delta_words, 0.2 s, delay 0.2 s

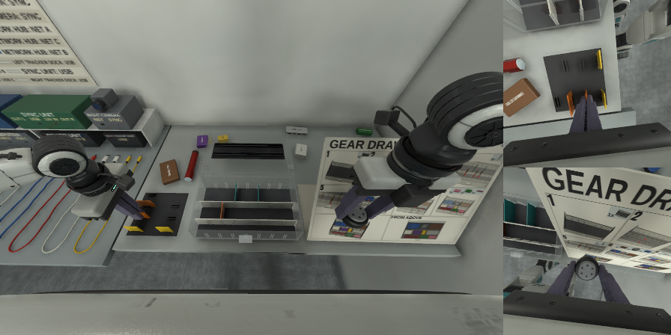R 234 361 154, 0 100 0, 100 0 0, 56. L -338 481 199, 0 100 0, -2 0 -100, 2. Base. Head 0 52. Camera 517, 0 79 62, 100 0 0

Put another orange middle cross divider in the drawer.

R right 0 tipaway 0 close 7 L right 12 up 39 ccw 6 close 2 B500500500 E501500
